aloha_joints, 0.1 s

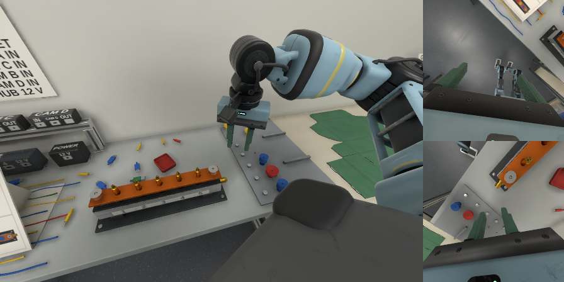R joints 138 70 -92 125 -75 99 113, 396 -321 155, 0 0 -100, 84 55 0, 34. L joints 149 58 -82 112 119 -113 61, 399 290 291, 0 0 -100, 0 -100 0, 110. Torso joints 380. Base. Head -40 40. Camera 189 -55 442, 59 -49 -64, -64 -77 0
[2.597, 1.014, -1.438, 1.950, 2.073, -1.978, 1.063, 1.00, 2.416, 1.225, -1.611, 2.182, -1.315, 1.730, 1.964, 0.31, 0.380, 0.000, 0.000, 0.000, -0.696, 0.698]

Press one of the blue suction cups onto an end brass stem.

[2.597, 1.013, -1.439, 1.950, 2.073, -1.979, 1.064, 1.00, 2.396, 1.332, -1.595, 2.166, -1.344, 1.769, 1.692, 0.36, 0.380, 0.000, 0.000, 0.000, -0.695, 0.698]
